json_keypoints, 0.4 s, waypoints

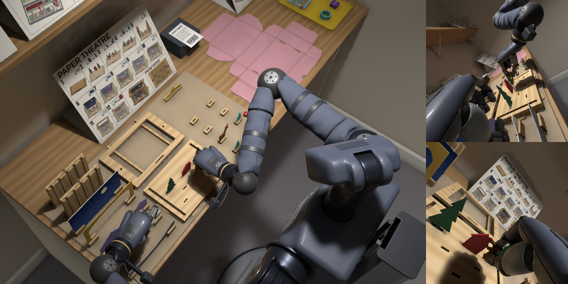R 465 -33 909, 41 -18 -90, 91 -1 41, 0, tips 15 39 124, 16 54 126, 7 45 65, -10 42 57, -22 41 52. L 445 218 948, 10 -52 -85, -17 83 -53, 18, tips 17 -24 106, 17 -70 108, 6 -43 74, -10 -40 66, -22 -39 60. Base. Camera 83 539 2194, 27 -45 -85, -80 -60 7
{"right": {"points": [416.8, -11.9, 1017.1, 456.4, -33.0, 905.3, 474.6, -33.2, 913.6], "thumb": [15.4, 39.1, 124.4], "index": [16.3, 53.7, 125.9], "middle": [6.7, 44.9, 64.6], "ring": [-10.2, 42.4, 57.3], "little": [-21.7, 41.0, 51.8]}, "left": {"points": [433.4, 280.8, 1049.2, 441.9, 233.6, 937.5, 448.2, 202.1, 957.8], "thumb": [16.7, -23.7, 106.4], "index": [17.0, -70.1, 108.0], "middle": [6.4, -43.2, 74.3], "ring": [-9.9, -40.5, 66.2], "little": [-21.5, -39.1, 59.9]}, "base": [0.0, 0.0, 0.000]}

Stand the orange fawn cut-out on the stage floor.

{"right": {"points": [417.4, -8.3, 1002.5, 455.5, -33.0, 890.9, 473.7, -33.9, 899.1], "thumb": [17.0, 46.4, 122.3], "index": [18.1, 46.3, 123.4], "middle": [6.7, 45.0, 64.6], "ring": [-10.3, 42.6, 57.1], "little": [-21.3, 41.0, 51.7]}, "left": {"points": [433.2, 280.1, 1048.8, 441.7, 232.8, 937.2, 448.0, 201.4, 957.4], "thumb": [16.7, -23.8, 105.9], "index": [16.9, -69.9, 108.3], "middle": [5.6, -43.2, 74.4], "ring": [-10.0, -40.6, 65.6], "little": [-21.2, -39.1, 59.3]}, "base": [0.1, 0.0, 0.000]}
